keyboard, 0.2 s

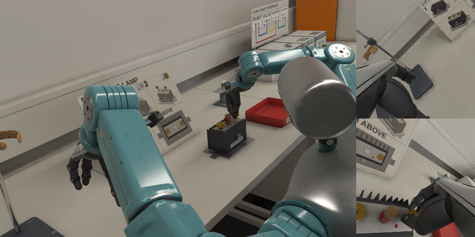R 155 490 1175, 0 100 0, -28 0 96, 11, tips 26 35 123, 23 62 124, 5 60 124. L -187 371 569, 0 100 0, 75 0 -66, 96, tips 15 12 123, 21 -106 124, 4 -106 125. Base. Camera 603, -4 39 92, 99 10 0

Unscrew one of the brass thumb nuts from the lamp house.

R> q23 x11 thumb -5 -13 7 index 1 7 2 middle 0 6 2
